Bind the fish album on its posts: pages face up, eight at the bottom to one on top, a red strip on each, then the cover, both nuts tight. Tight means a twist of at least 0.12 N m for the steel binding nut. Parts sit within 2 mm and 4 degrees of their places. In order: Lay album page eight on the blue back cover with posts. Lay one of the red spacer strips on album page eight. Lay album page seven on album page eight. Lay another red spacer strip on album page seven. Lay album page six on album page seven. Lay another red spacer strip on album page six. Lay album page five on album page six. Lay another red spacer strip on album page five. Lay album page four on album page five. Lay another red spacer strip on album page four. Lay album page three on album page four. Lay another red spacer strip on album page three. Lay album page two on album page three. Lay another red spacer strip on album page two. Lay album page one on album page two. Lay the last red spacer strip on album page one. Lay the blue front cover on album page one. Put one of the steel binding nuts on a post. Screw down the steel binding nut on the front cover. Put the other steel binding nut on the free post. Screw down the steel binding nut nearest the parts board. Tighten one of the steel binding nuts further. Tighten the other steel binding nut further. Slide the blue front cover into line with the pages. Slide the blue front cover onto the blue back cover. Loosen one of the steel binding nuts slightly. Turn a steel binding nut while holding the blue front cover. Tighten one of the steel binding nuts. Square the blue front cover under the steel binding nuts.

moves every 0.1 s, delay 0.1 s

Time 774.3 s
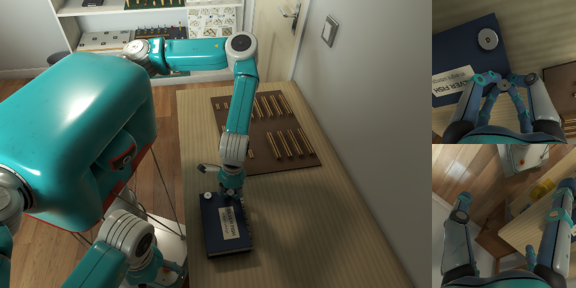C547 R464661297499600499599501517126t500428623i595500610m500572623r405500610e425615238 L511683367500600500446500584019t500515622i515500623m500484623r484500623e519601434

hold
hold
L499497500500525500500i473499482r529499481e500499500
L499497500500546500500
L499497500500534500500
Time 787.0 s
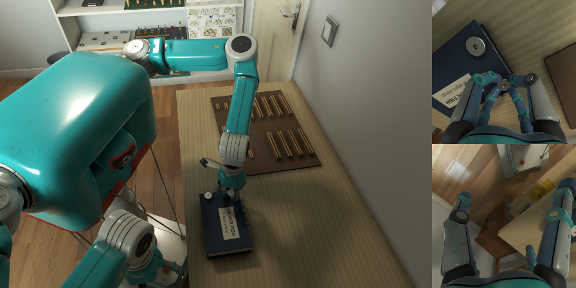C547 R464661298499600499599501517126t500428623i595500610m500572623r405500610e425615238 L511683367500600500469499595019t500515622i515500622m500483623r483500623e519602434

L499498499500512500500i476499484m498529481r528499482
Lt499482489i476498484m497529481r528499482
Lt499482489i476498484m497529481r528498482
Lt500486492i481499489m498523487r522499487
Lt500495498i493500497m499508497r508500497
Lt500501500i501500500m500499500r499500500
Lt500502500i502500500m500498500r498500500
Lt500503500i503500500m500497500r497500500
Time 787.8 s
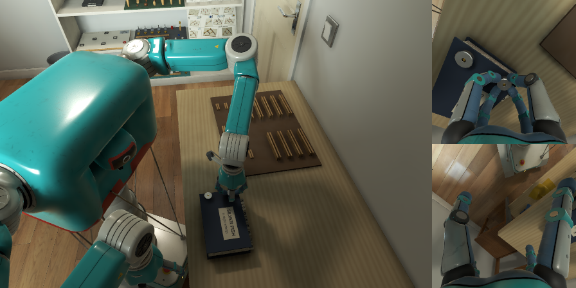C547 R464661298499600499599501517126t500428623i595500610m500572623r405500610e425615238 L511682367500600500497500600021t500517623i516500623m500482623r481500623e519602434

Lt500503500i503500500m500496500r497500500
L499498500t500508500i508500500m500493500r492500500
Lt500508500r494500500
Lt500505500i506500501m500495500r496500500
hold
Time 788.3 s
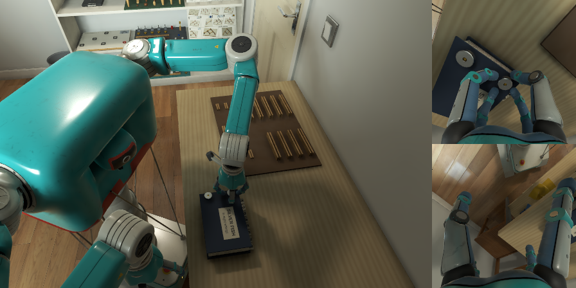C547 R464661297499600499599501517126t500428623i595500610m500572623r405500610e425615238 L511682366500600500497500600036t500525623i523500623m500476623r475500623e519602434

L499497501
L499490501i501500500
L499483500
L495484499500498500500
L490489499500493500500
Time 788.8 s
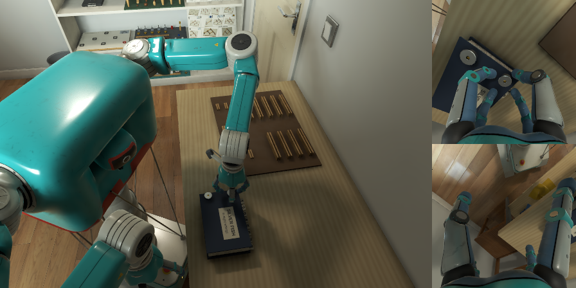C547 R464661297499600499599501517126t500428623i595500610m500572623r405500610e425615238 L511679366500600500497500600040t500527623i526500623m500473623r473500623e519600435

L481495498500479500500
L473499497500465500500
L469500497500456500500e497494487
L471500497500451500500
L479500498501449500500
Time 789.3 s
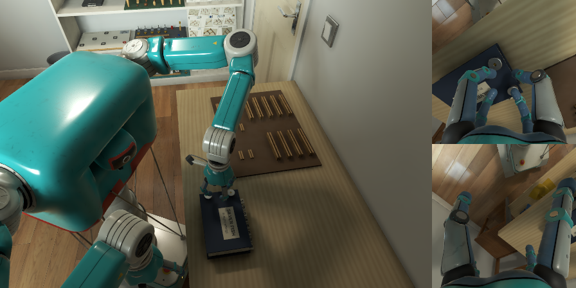C547 R464661298499600499599501517126t500428623i595500610m500572623r405500610e425615238 L500677365500600500451500587040t500527623i526500623m500473623r473500623e518597431

L488499499501449500500
L494499499500449500500
L497498500500450500500e499496498
L499498501500451500500
L500499500500454500500
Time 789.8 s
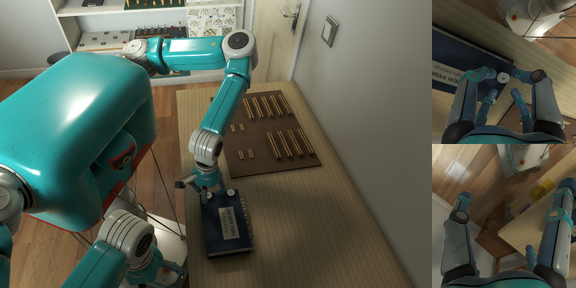C547 R464661297499600499599501517126t500428623i595500610m500572623r405500610e425615238 L494678364500600500400500509040t500527623i526500623m500473623r473500623e517596427

L500503500500467500500
L499506500500482500500
L499508500500492500500
L499509501
L500506501
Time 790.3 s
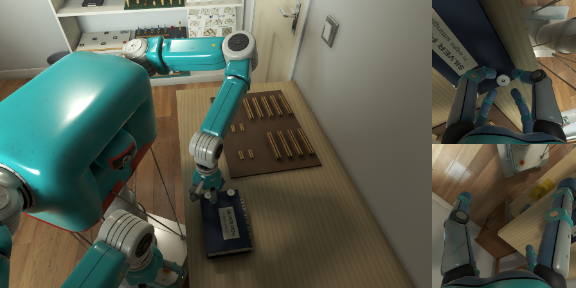C547 R464661297499600499599501517126t500428623i595500610m500572623r405500610e425615238 L494681364499600500409500458040t500527623i526500623m500473623r473500623e517597427

L500501500
hold
Lt500495500i496500500m500504500r504500500
Li495500500m500505500r505500500
Lt500495500i495500500m500505500r505500500
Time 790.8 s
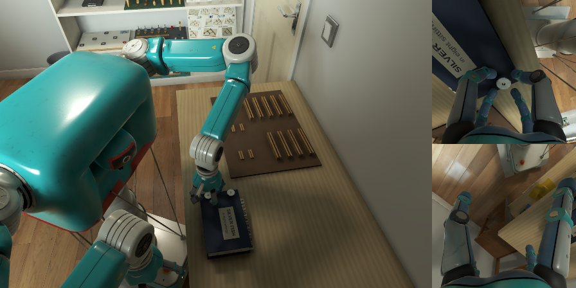C547 R464661297499600499599501517126t500428623i595500610m500572623r405500610e425615238 L494682364500600500409500458036t500524623i525500623m500475623r475500623e517599426

Lt500495500i495500500m500505500r505500500
Lt500495500i495500500m500505500r505500500
Lt500495500i495500500m500505500r505500500
Lm500505500r505500500
Lt500500499i499500500m500506500r505500500
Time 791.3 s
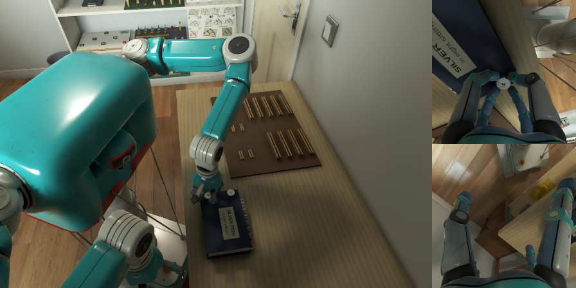C547 R464661297499600499599501517126t500428623i595500610m500572623r405500610e425615238 L494682364500600500409500458023t500518624i519500624m500482623r482500623e517599426

Li500500499m500501500r506500500
Lt500494498i491500497m500507497r506500497
Lt500486494i480500491m500517491r516500491
Lt500483492i476500487m500521487r520500487
hold
Lm500520488
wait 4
L500499500
Le499497498
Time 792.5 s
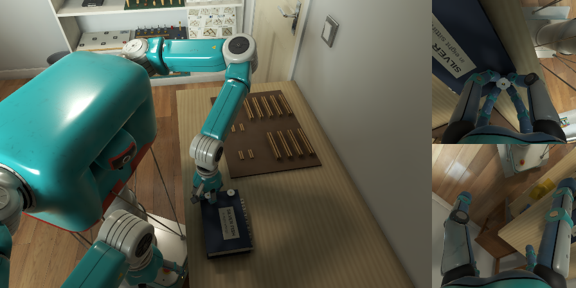C547 R464661297499600499599501517126t500428623i595500610m500572623r405500610e425615238 L494683364499600500409500458019t500517623i518500623m500484623r485500623e517599426

hold
Lt500483491i475501486m501522487r521501487
Lt500481489i473501483m501525484r524501484
L500499501500513500500t500479488i470501481m501527482r526501482
L500499501500537500500i470501481m501527482r526501482
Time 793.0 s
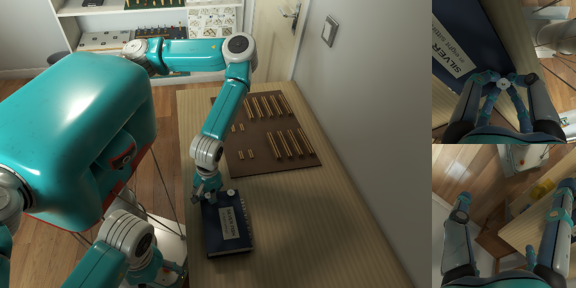C547 R464661298499600499599501517126t500428623i595500610m500572623r405500610e425615238 L494683364499600500409500458019t500516623i518500623m500484623r485500623e517598426

L500498500500540500500i470501481m501527482r525501483
L499498500500521500500t500482490i474501484m501524485r522501486
Lt500485493i478501488m501519489r518501490
Li478501488m501520489r518501490
Li477501488m501520489r518501490
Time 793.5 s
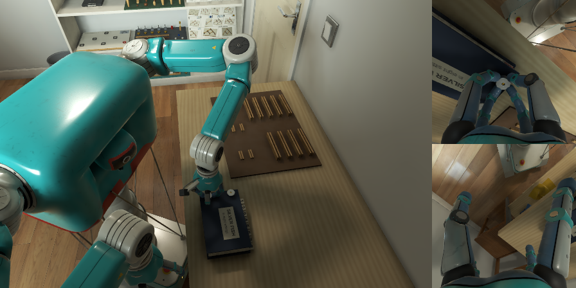C547 R464661297499600499599501517126t500428623i595500610m500572623r405500610e425615238 L494683364499600500400499502019t500516623i518500623m500484623r486500622e517599427

Lt500485492i477501487m502520489r518501489
Li477501487m502520488r518501489
L499499500i477501487m502520488r518501489
Li477501487m502520488r518501489
Li477501487m502520488r519501489
Li477501487m502520488r518501489
Lt500484491i476501486m502521487r520501488
L499499501500504500500t500481489i472501483m502525484r524501485
L499499501500525500500t500483491i474501485m502523486r521501487e499497498
L499499500500543500500t500485492i476501486m502521488r519501489
L498499500500532500500t500483491i473501484m502524486r522501487
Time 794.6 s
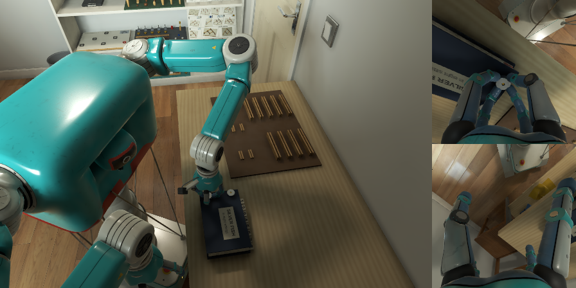C547 R464661297499600499599501517126t500428623i595500610m500572623r405500610e425615238 L494683364499600500402499518019t500516623i518500623m500484623r486500622e517598426

Lt501481488i471501481m502526483r524501484
L498499501500502500500t501480488i470501480m502528482r526501483
Li470501480m502528482r526501483
Li470501481m502528482r525501483
L498499500500502500500i470501481m502528482r525501483
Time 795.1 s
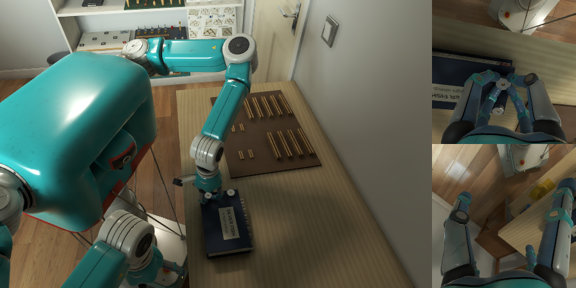C547 R464661297499600499599501517126t500428623i595500610m500572623r405500610e425615238 L494683364499600500411499545018t500516623i518500623m500484623r486500622e517599426

L498499500500514500500i470501481m502528482r525501483
L498499501500525500500i470501481m503528482r525501484
L498499501500518500500i470501481m503528482r525501484
L498499501500506500500i470501481m503528482r525501484
Li470501481m503528482
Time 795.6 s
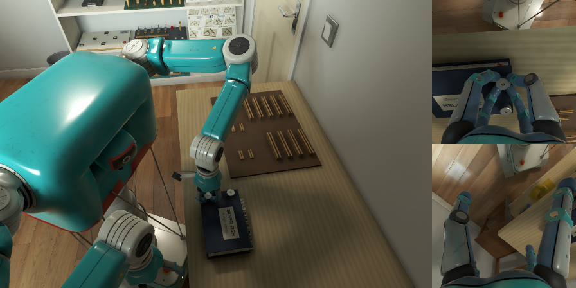C547 R464661297499600499599501517126t500428623i595500610m500572623r405500610e425615238 L494683364500600500425500566018t500516623i518500623m500484623r486500622e517599427

Li470501481m503528482
L498499501500504500500i470501481m503528482
L498499501500525500500t501481489i470501481m503528482e500499500
L498499501500543500500t501481489i470501481m503528482
L498499501500532500500t501481489i470501481m503528482
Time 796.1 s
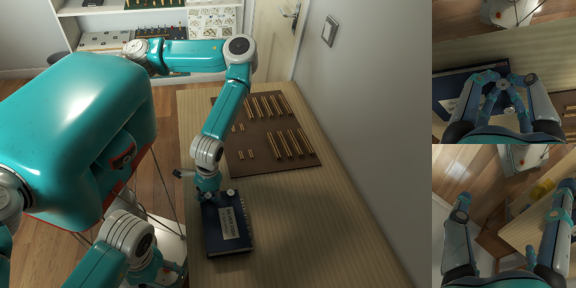C547 R464661297499600499599501517126t500428623i595500610m500572623r405500610e425615238 L494683364500600500437500578018t500516623i518500623m500484623r486500622e517599427

Lt501481489i470501481m503528482
Lt501481489m503528482
L498499501500500500500t501481489m503528482
L498499501500504500500t501481489m503528482
L498499501500525500500t501480489m503528482r525501484e500499500
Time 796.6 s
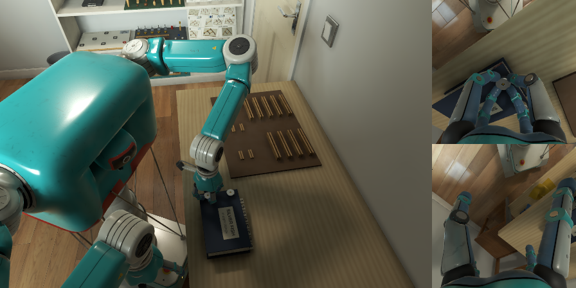C547 R464661297499600499599501517126t500428623i595500610m500572623r405500610e425615238 L494683364500600500462500592018t500516623i518500623m500484623r486500622e517600427

L498499501500543500500t501480489m503528482
L498499501500532500500t501481489m503528482
Lm504528482
L498499502500502500500m504528482
Lt501480488m504528482
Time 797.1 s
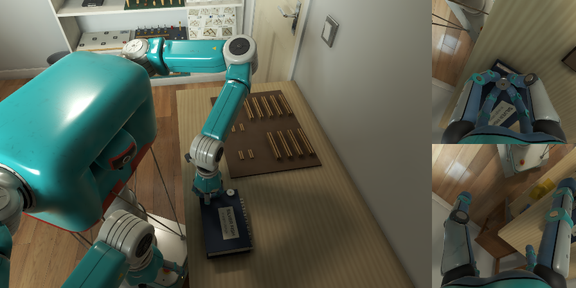C547 R464661297499600499599501517126t500428623i595500610m500572623r405500610e425615238 L494683364499600500505500600018t500516623i518500623m500484623r486500622e517600427

Lt501480488i470500480m504528482
L498499501500503500500t501480488m504528482
L498499501500524500500t501481489m504528482
L498499502500543500500t501480488m504528482e500500500
L498499502500532500500t501480488m504528482
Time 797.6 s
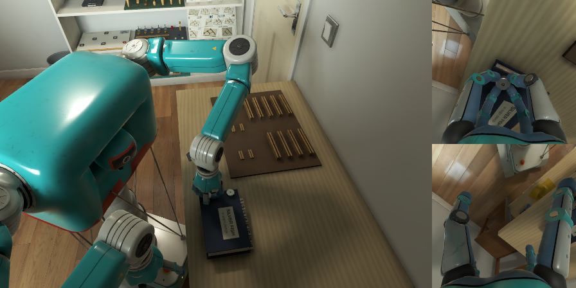C547 R464661297499600499599501517126t500428623i595500610m500572623r405500610e425615238 L494683364500600500522500598018t500516623i518500623m500484623r486500622e518600427

L498499502500512500500t501480488m504528482
Lt501480488m504528482
Lt501480488m504528481
L499499502500503500500t501480488m504528481
L499499502500524500500t501480488m504528481
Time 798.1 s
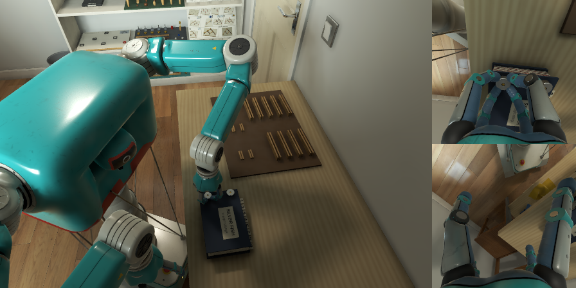C547 R464661297499600499599501517126t500428623i595500610m500572623r405500610e425615238 L494683364499600500549501587018t500516623i517500623m500484623r486500622e518600427

L498499502500543500500t501480488m504528481r525500484e499499498
L499499502500532500500t501480489m504528482
L499499502500512500500t501480488m504528481
Lt501480488m504528481
Lt501480488m504528481
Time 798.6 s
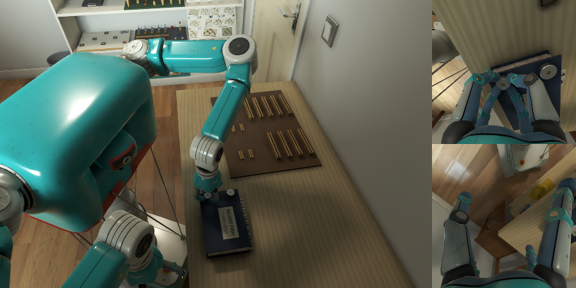C547 R464661297499600499599501517126t500428623i595500610m500572623r405500610e425615238 L494683364499600500582501558018t500516623i517500623m500484623r486500622e517599427

Lt501480488m504528481
Ri498500502r502500502 Lt501480488m504528481
Ri491500507r509500507 Lt501480488m504528481
Ri483500511r517500511 Lt501480488m504528481
Ri480500511r520500511 Lt501480488m504528481
Lt501480488m504528481
Lt501480488m504528481
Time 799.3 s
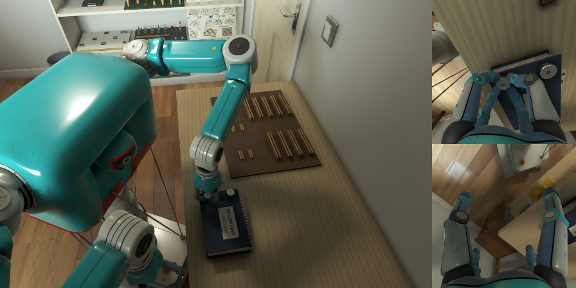C547 R464661297499600499599501517126t500428623i578500621m500572623r422500621e425615238 L494683364499600499582501557018t500516623i517500623m500484623r486500622e517599427

Lt501480488m504528481
Ri499500501r501500501 Lt501480488m504528481
R500498501501501500500t500504500i494500501m500496500r506500501 Lt501480488m504528481r524500484
R505500504502502502500t500512500i487500501m500488500r513500501 Lt501480488m504528481
R512501509504503504500i488500500r512500500 Lt501480488m504528481
R523503517508505507500t500509499i490500499m500490499r510500499 Lt501480488i470500479m504528481
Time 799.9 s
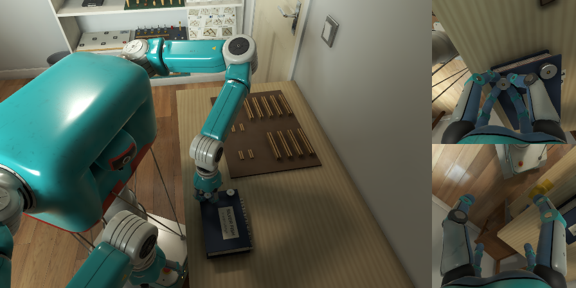C547 R465662299497600501599503515116t500436624i564500624m500564624r436500624e426616238 L494683364500600500582501557018t500516623i517500623m500484623r485500622e517599427

R533506523511507510500t500506499i490500499m500490499r510500499 Lt501480488i470500480m504528481
R538508526513509512500t500506500i489500500m500489500r511500500 L499499502t501480488m504528481
R539508527513510512500t500506500i488500500m500488500r512500500 Lt501480488m504528481
R539508528513509512500t500506500i488500500m500488500r512500500 Lt501480488m504528481
R539508528514509513500t500507500i488500500m500488500r512500500 Lt501480488m504528481r525500484
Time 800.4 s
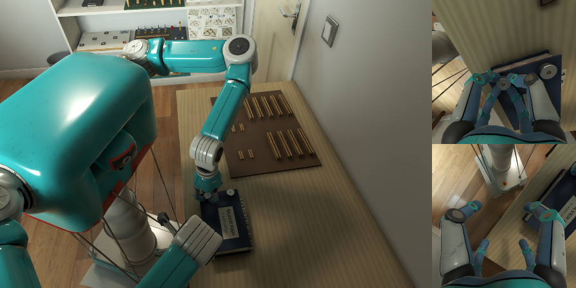C547 R484666312478594525598522503089t500446623i548500623m500548623r452500623e442625248 L494683364499600500582501557018t500516623i517500623m500484623r485500623e517599427

R539508528514510513500t500508500i488500500m500488500r512500500 Lt501480488m504528481
R538508527513509511500t500509500i488500500m500488500r512500500 Lt501480488m504528481
R532506523510508509500t500509500i488500500m500488500r512500500 Lt501480488m504528481
R524505517508507507500t500512500i488500500m500487500r512500500 Lt501480488m504528481
R514502509505504504500t500512500i488500500m500487500r512500500 Lt501480488m504528481
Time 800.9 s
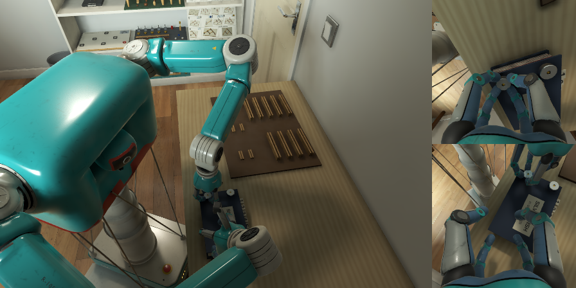C547 R504670327465579551590543495059t500459623i531500623m500531623r469500623e458633266 L494683364499600499582501557018t500516623i517500623m500484623r485500623e517599427

R505500504t500512500i488500500m500487500r512500500 Lt501480488m504528481
Rt500512500i487500500m500487500r513500500 Lt501480488m504528481
Rt500512500i487500500m500487500r513500500 Lt501480488m504528481
Rt500512500i494500499m500493499r506500499 Lt501480488m504528481
Rt500512500i493500499m500494499r507500499 Lt501480488m504528481
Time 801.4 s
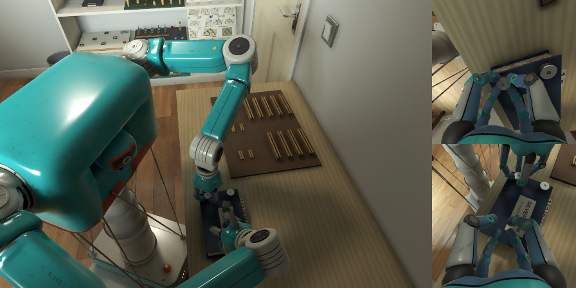C547 R507671328464576554589545495022t500478623i514500624m500513624r486500624e460634270 L494683364499600500582501557018t500516623i517500623m500484623r485500623e517599427

Ri497500499m500497499r503500499 Lt501480488m504528481
Rt500503498i491500497m500491497r509500497 Lt501480488m504528481
R500502499t500508494i482500490m500483490r518500490 Lt501480488m504528481
R500508498t500504500i500500501m500500501r500500501 Lt501480488m504528481
R500514498t500507498i492500495m500490494r508500495 Lt501480488m504528481
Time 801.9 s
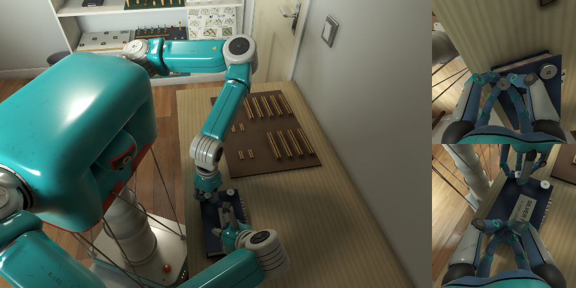C547 R507672328464577554589545494004t500490620i506500621m500507622r494500621e460634270 L494683364499600499582501557018t500516623i517500623m500484623r485500623e517599427

R500518498t500514492i480500485m500478484r520500485 Lt501480488m504528481
R500516498t500500501i502500501m500501500r498500501 Lt501480488m504528481
R500510499t500504498i491500496m500490495r509500496 Lt501480488m504528481
R499506499t500511493i482500488m500480487r518500488 Lt501480488m504528481
R499505500t500499501i502500501m500501501r498500501 Lt501480488m504528481
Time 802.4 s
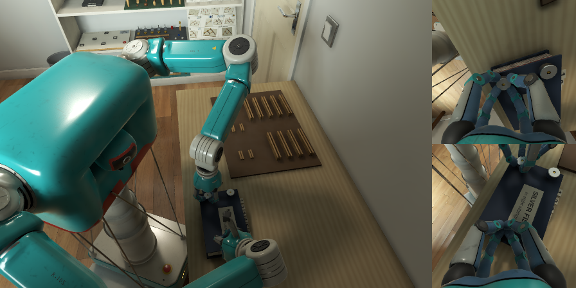C547 R507680327464576554589545494003t500492622i506500622m500507623r494500622e459638271 L494683364499600500582501557018t500516623i517500623m500484623r485500623e517599427

R499504500t500499502m500502501 Lt501480488m504528481
Lt501485491i476500484m504524484r522500486
R500502500 Li478500486m500523486r524500485
Lt500484490i476500484m500525484r525500483
hold
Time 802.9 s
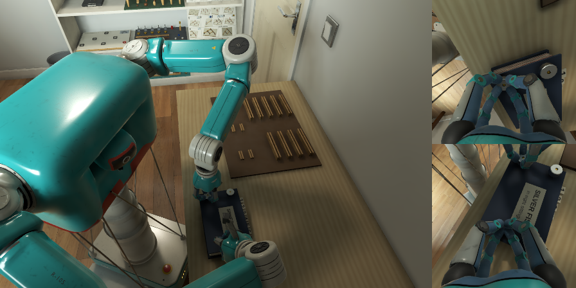C547 R507681326465577554589545495005t500490624i509500623m500509623r492500623e459639271 L494683364500600500582500557013t500513621i513500621m500486622r486500622e517599427

hold
R500499500 L501499498500500500500t500491495i486500491m500515490r516500489
L501496499t500495498i490500494m500512493r511500493
R500500500
Lt500491496i488500491m500515490r513500491
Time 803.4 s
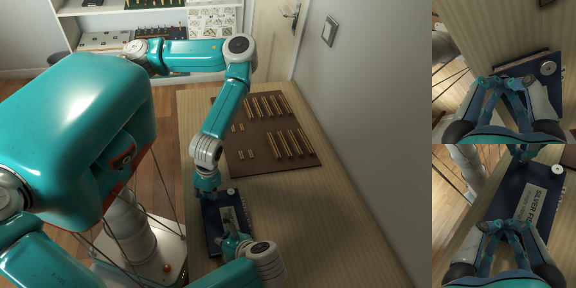C547 R508681326465577554589545494005t500491624i509500623m500509623r491500623e459639271 L494681364499600500582501557000t500507618i504500617m500494618r496500617e517599427

Lt500489494i486500490m500517489r515500490
Lt500489494i485500489m500517488r515500489
hold
Lt500504505i505500506m500497505r495500506
Lt500505505i505500506r495500506
Lt500511505i512500505m500489504r488500505
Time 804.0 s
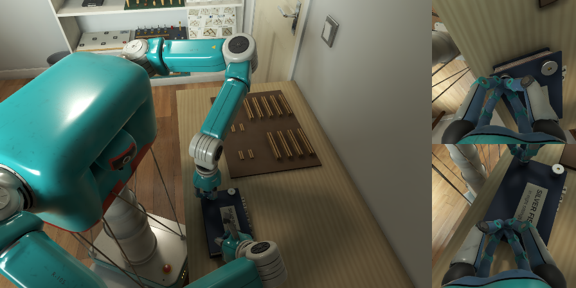C547 R508681326465577554589545494004t500491624i509500623m500508623r492500623e459639271 L494681364500600500582501557000t500506619i504500619m500494619r496500619e517599427

Rr499500501 L500501500t500517502i519500502m500481502r480500502
L500500500t500519501i520500501m500477501r480500501
R499501500 L500499501t500519501i519500501m500486500r480500501
R499502500m500502501 L499497501t500509501i510500501m500495500r491500501
L500498501t500501500i503500500r497500500
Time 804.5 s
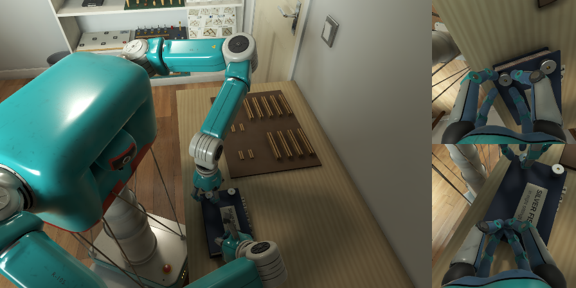C547 R508681326465577554589545494005t500490624i510500623m500508623r492500623e459639271 L494681364500600500582500557040t500527623i524500623m500473623r476500623e517598427

Rm500501500 L502501501t500497500r501500500
R499502501 L503504501i499500500
Rr499500500 L502504501
R499502501 L501503501
Rm500500501
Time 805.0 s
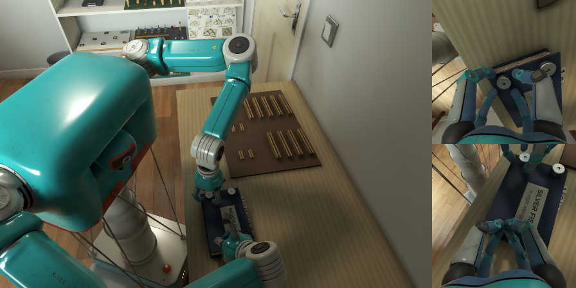C547 R508681326465577554589545494005t500490624i509500623m500509623r492500623e459639271 L495682364500600500582500557040t500527623i527500623m500473623r473500623e518599427

L499499500
L499499500t500497500i497500500m500503500r503500500
Lt500496500i495500500m500505500r505500500
Lt500496500i495500500m500505500
Lt500496500i495500500m500505500r505500500
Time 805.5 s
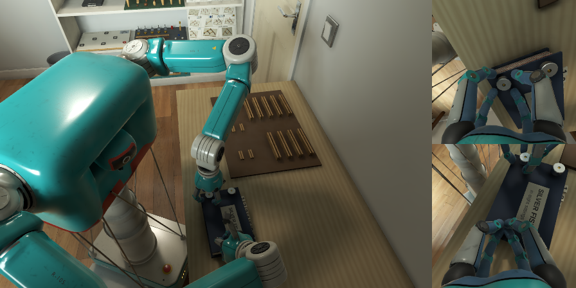C547 R508681326465577554589545494005t500490624i510500623m500508623r491500622e459639271 L495683364500600500582500557036t500524623i525500623m500475623r475500623e518600427

Lt500496500i495500500m500505500r505500500
L500498500t500496500i495500500m500505500r505500500
Lt500496500i495500500m500505500r505500500
Lt500496500i495500500m500505500r505500500
Lt500495500i494500500m500505500r505500500
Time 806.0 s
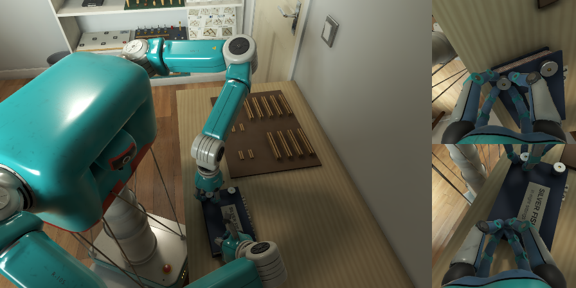C547 R508681326465577554589545494005t500490624i510500623m500508623r491500622e459639271 L495683364500600500582500557023t500519623i519500624m500482623r482500623e518600427

Lt500495500i493500500m500506500r505500500
Lt500494500i492500499m500506500r506500500
Lt500493499i491500498m500507499r506500499
Lt500492499i490500498m500509499r508500499
Lt500497498i495500498m500510498r509500498
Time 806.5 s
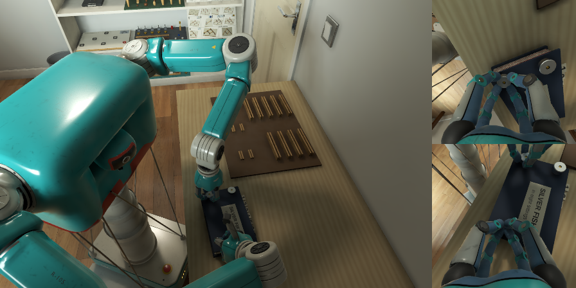C547 R508681326465577554589545494005t500491624i510500623m500508623r491500622e459639271 L495682364500600500582500557018t500516625i516500625m500485625r485500625e518599427

Lm500504498
L500509501500500500500t500496498i493500497m500507497r506500497
Lt500497499i495500498m500503498r503500498
L500508502t500505500i503500499m500494499r494500499
Lt500513500i512500499m500485499r486500499
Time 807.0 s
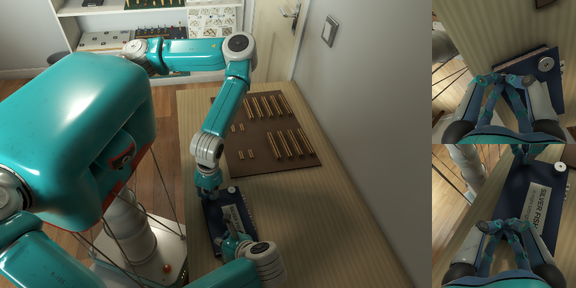C547 R508681326465577554589545494005t500491624i510500623m500508623r491500622e459639271 L495680364500600499582500558009t500513623i513500624m500490624r489500624e517598428

Lt500514500i514500500m500483500r485500500
Lm500487500r488500500
hold
Lt500502500
hold
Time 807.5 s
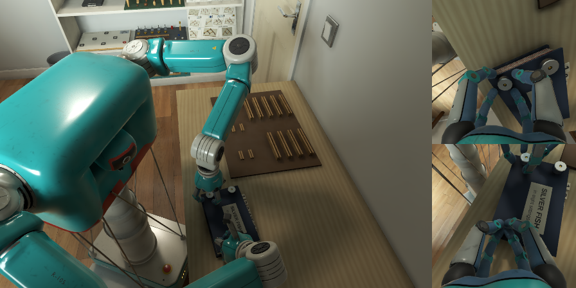C547 R508682326465577554589545494005t500490624i510500623m500508623r491500622e459639271 L495683364500600499582500558040t500527623i526500623m500474623r473500623e518600427

hold
hold
hold
hold
hold
